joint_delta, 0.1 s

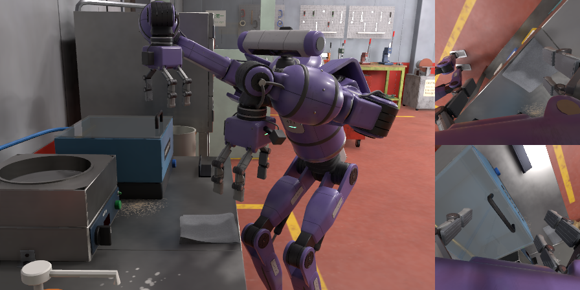R joints 149 63 -89 87 -65 98 -124, 623 -87 241, 0 0 -100, 0 100 0, 128. L joints 102 72 -44 79 88 -106 -51, 683 290 99, -1 -7 -100, 99 14 -2, 128. Torso joints 283. Camera 1349 853 425, -69 -68 -25, -70 71 1

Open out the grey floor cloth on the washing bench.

L538497455495503504470500
